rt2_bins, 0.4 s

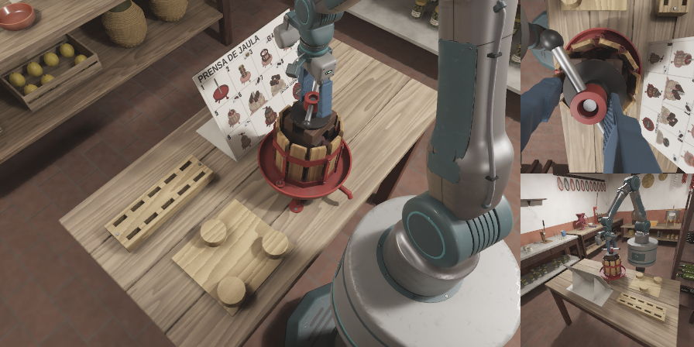R 447 -195 312, 0 0 -100, 94 -34 0, 60. Base. Camera 98 430 1029, 35 -43 -83, -79 -62 -1

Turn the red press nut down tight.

0 131 130 136 128 127 166 86 128 128 128
